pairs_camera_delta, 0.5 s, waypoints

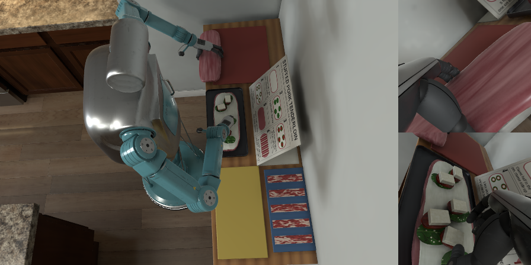R 127 -10 1565, 9 38 92, 50 -82 29, 27, tips 16 17 106, 16 76 108, 6 43 74. L 62 -408 1795, 33 41 85, -94 7 33, 96, tips 17 21 118, 22 -111 121, 2 -106 122. Base. Camera 2367, -9 -38 -92

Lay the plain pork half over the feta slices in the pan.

R: position x=+3 y=+13 z=+33 rotation rx=-0.2 ry=-0.8 rz=-1.8 grip=-1 thumb thumb_x=+0 thumb_y=+0 thumb_z=+0 index index_x=+0 index_y=+0 index_z=+0 middle middle_x=+0 middle_y=+0 middle_z=+0 | L: position x=+0 y=-1 z=-2 rotation rx=+0.2 ry=-0.1 rz=+0.0 thumb thumb_x=-3 thumb_y=-5 thumb_z=+2 index index_x=+0 index_y=+3 index_z=+1 middle middle_x=+1 middle_y=+12 middle_z=+0 | base forward=+0 left=+0 turn_left=+0.0
